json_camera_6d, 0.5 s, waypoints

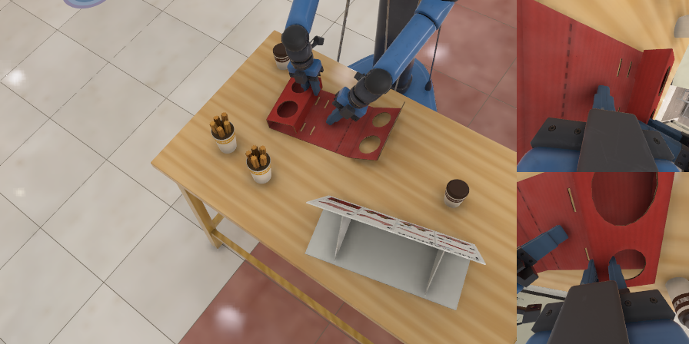R 171 -264 1689, 29 53 80, -85 -24 47, 23. L 230 -166 1674, -49 40 77, -81 -55 -23, 0. Camera 1436, -12 -47 -88
{"right": {"position": [0.171, -0.264, 1.689], "rotation": [-0.440, 0.815, -0.377, -0.848, -0.239, 0.472], "gripper": 0.023}, "left": {"position": [0.230, -0.166, 1.674], "rotation": [-0.333, 0.734, -0.591, -0.805, -0.548, -0.226], "gripper": 0.000}}

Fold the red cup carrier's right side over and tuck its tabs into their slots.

{"right": {"position": [0.186, -0.249, 1.699], "rotation": [-0.449, 0.813, -0.371, -0.886, -0.349, 0.307], "gripper": 0.015}, "left": {"position": [0.231, -0.165, 1.678], "rotation": [-0.335, 0.735, -0.590, -0.808, -0.546, -0.221], "gripper": 0.000}}
